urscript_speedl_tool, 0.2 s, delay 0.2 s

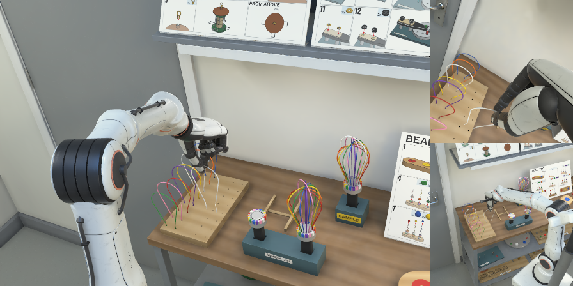R -156 877 1149, 0 100 1, 55 -1 83, 0, tips 21 55 177, 24 74 178, 9 62 100, -14 58 90, -31 56 81. Base. Camera 1098, -8 57 81, 99 14 0

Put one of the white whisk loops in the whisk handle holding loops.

speedl(in_tool([-0.101, 0.007, -0.241, 0.00, 0.00, 0.00]), a=5)
rq_move(255)
set_thumb([0.000, 0.000, 0.000])
set_index([0.000, 0.000, 0.000])
set_middle([0.000, 0.000, 0.000])
set_ring([0.000, 0.000, 0.000])
set_little([0.000, 0.000, 0.000])
set_base([0.000, 0.000, 0.00])
